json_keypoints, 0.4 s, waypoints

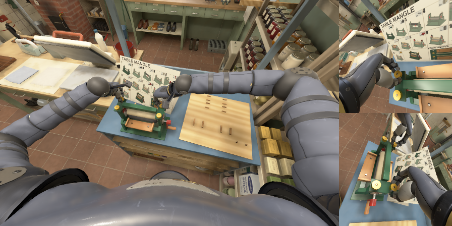R 483 67 224, 0 0 -100, 48 88 0, 20, tips 15 28 125, 24 62 126, 7 63 127, -10 40 66, -21 39 59. L 519 295 224, 0 0 -100, -96 -28 0, 20, tips 15 -29 125, 24 -64 126, 7 -63 125, -10 -40 66, -21 -39 60. Base. Camera 119 5 747, 52 3 -85, 6 -100 0
{"right": {"points": [483.3, 67.1, 343.8, 473.3, 49.7, 223.8, 492.4, 84.4, 223.7], "thumb": [15.4, 28.4, 124.8], "index": [24.1, 62.5, 125.8], "middle": [6.6, 63.4, 126.5], "ring": [-9.6, 39.9, 66.1], "little": [-21.2, 39.3, 59.4]}, "left": {"points": [518.8, 294.8, 344.1, 499.5, 289.1, 224.1, 537.5, 300.1, 224.0], "thumb": [15.0, -28.7, 125.1], "index": [24.4, -63.5, 126.3], "middle": [6.7, -63.2, 125.5], "ring": [-9.6, -40.5, 65.9], "little": [-21.0, -38.8, 59.9]}, "base": [0.0, 0.0, 0.000]}

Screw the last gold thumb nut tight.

{"right": {"points": [482.5, 66.4, 343.7, 476.2, 56.6, 223.7, 487.8, 76.2, 223.6], "thumb": [16.4, 43.0, 120.8], "index": [22.4, 56.5, 124.2], "middle": [5.8, 53.8, 122.9], "ring": [-9.6, 39.9, 63.1], "little": [-21.2, 39.3, 57.4]}, "left": {"points": [518.2, 294.0, 343.7, 506.9, 291.0, 223.7, 528.8, 296.7, 223.7], "thumb": [16.0, -42.6, 120.7], "index": [22.8, -54.3, 123.7], "middle": [5.7, -58.7, 122.9], "ring": [-9.7, -40.5, 62.9], "little": [-20.1, -38.8, 56.7]}}
